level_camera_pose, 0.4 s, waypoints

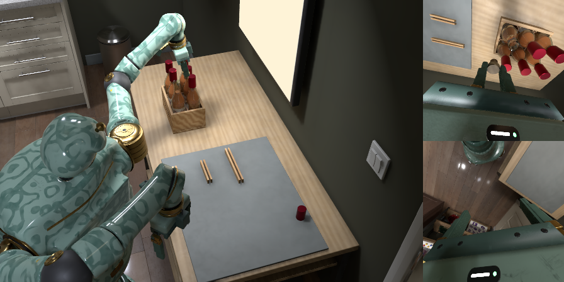R -109 980 666, 0 100 0, 48 0 88, 110. L -114 1021 1451, 17 98 3, -27 2 96, 26. Base. Camera 2161, -1 69 72, 100 1 0
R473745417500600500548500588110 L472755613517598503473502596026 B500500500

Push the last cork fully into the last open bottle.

L461761621517598504472501596001
